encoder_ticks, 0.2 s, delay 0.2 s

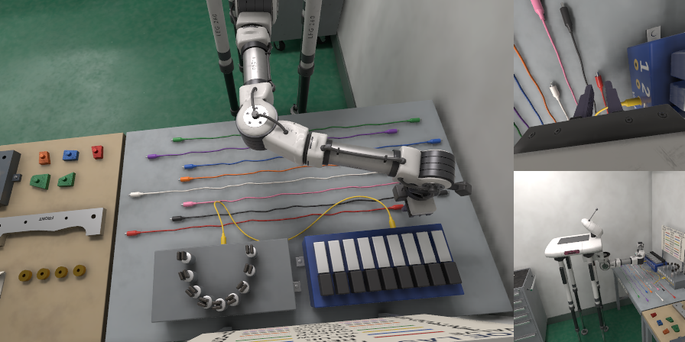R joints -1 86 -84 80 88 -87 -19, 687 419 58, -2 14 -99, 98 18 0, 22. Torso joints 592. Base. Camera 945 106 824, -38 -10 -92, -10 99 -6
2039,3027,1088,2962,3046,1055,1828,22,592,0,0,2048

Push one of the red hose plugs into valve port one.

2043,3009,1058,2962,3036,1087,1806,22,592,0,0,2048
